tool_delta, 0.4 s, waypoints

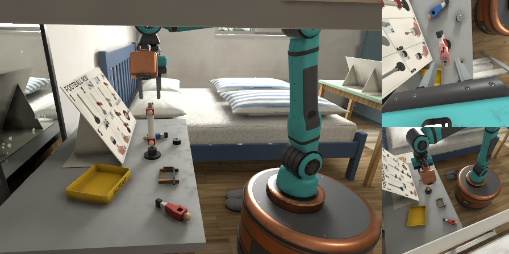R -129 192 766, 0 100 0, 100 0 7, 44. Camera 414, 1 37 93, 100 -2 0

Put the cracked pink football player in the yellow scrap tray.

R498499549500500500500
